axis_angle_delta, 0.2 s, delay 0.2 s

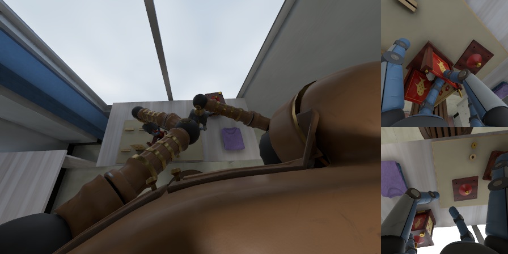R 469 -220 1010, 0 0 -100, 93 37 0, 42, tips 0 -31 179, 142 0 161, 0 31 179, -146 0 158. L 579 71 905, -7 -19 -98, 87 -48 3, 1, tips 0 9 179, 115 0 177, 0 -11 179, -116 0 177. Camera 94 -25 1847, 41 -15 -90, -35 -94 0

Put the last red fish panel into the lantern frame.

right position: 0.0 0.0 0.0; gripper: 4.2; thumb: 0.0 0.0 0.0; index: 0.4 0.0 -0.4; middle: 0.0 -0.1 0.0
left position: 0.0 0.0 -0.1; gripper: 1.9; thumb: 0.0 1.1 0.0; index: 1.7 0.0 -0.9; middle: 0.0 -1.0 -0.1; ring: -1.5 0.0 -0.7
